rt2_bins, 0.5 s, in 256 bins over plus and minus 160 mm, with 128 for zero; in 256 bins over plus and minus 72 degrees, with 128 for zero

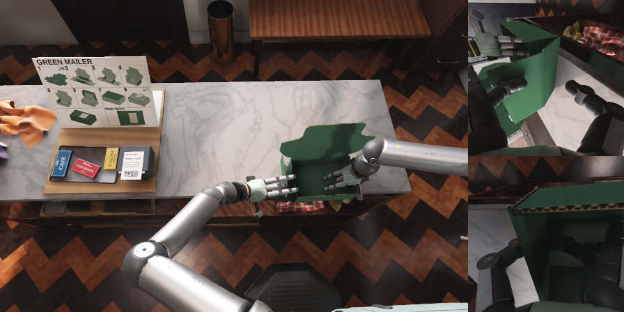R 534 -140 872, 5 -12 -99, -1 99 -12, 6, tips 0 -18 129, 23 93 137, 0 6 125, -23 86 141. L 499 156 928, 18 -83 -53, 5 54 -84, 54, tips 0 37 134, 23 -101 130, 0 -34 135, -23 -101 131. Base. Camera 200 338 1940, 40 -2 -92, -4 -100 1

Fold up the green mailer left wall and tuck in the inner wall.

0 128 128 128 128 128 128 255 128 128 129 128 128 128 128 129 129 128 128 128 139 78 135 136 134 132 169 128 123 128 128 131 130 128 135 126 128 130 129 128 128 128
